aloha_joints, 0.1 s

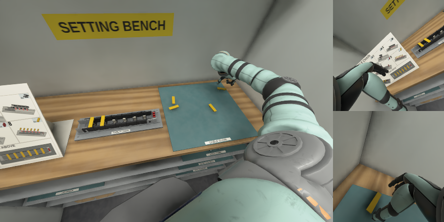R joints 42 74 -41 66 83 -114 170, 451 -657 68, 20 -16 -97, -61 -79 0, 47, tips 13 -1 105, 13 80 105, 6 36 62. L joints -19 90 50 142 114 -97 78, 323 339 265, -1 0 -100, -100 -1 1, 81, tips 13 10 103, 18 -89 104, 3 -90 105. Torso joints 280. Base. Head -29 47. Camera 106 -39 541, 53 -33 -78, -48 -87 4
[-0.330, 1.572, 0.865, 2.475, 1.986, -1.691, 1.364, 1.00, 0.013, 0.010, 0.103, 0.018, -0.089, 0.104, 0.003, -0.090, 0.105, 0.733, 1.290, -0.719, 1.148, 1.448, -1.993, 2.972, 0.58, 0.013, -0.001, 0.105, 0.013, 0.080, 0.105, 0.006, 0.036, 0.062, 0.280, 0.000, 0.000, 0.000, -0.506, 0.821]

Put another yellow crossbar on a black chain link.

[-0.329, 1.574, 0.864, 2.474, 1.985, -1.689, 1.365, 1.00, 0.013, 0.010, 0.103, 0.018, -0.089, 0.104, 0.003, -0.090, 0.105, 0.734, 1.268, -0.725, 1.114, 1.419, -1.962, 2.951, 0.59, 0.013, -0.001, 0.105, 0.013, 0.081, 0.105, 0.006, 0.036, 0.062, 0.280, 0.000, 0.000, 0.000, -0.505, 0.821]
